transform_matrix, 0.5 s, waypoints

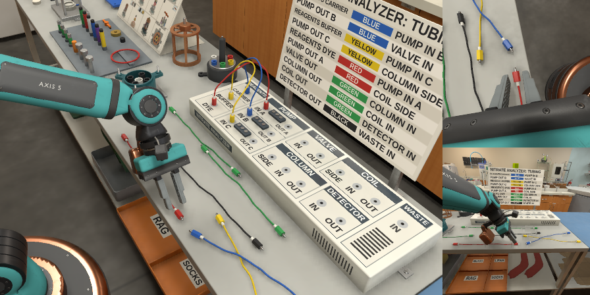R 439 -271 45, -6 -52 -85, -99 11 0, 24. Camera 105 -848 769, 48 59 -65, 78 -63 0
matrix: -0.094 -0.994 -0.061 0.439 -0.844 0.112 -0.524 -0.271 0.528 0.002 -0.849 0.045; gripper: 0.024

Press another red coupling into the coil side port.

matrix: -0.095 -0.994 -0.061 0.440 -0.844 0.113 -0.524 -0.273 0.528 0.002 -0.849 0.036; gripper: 0.023
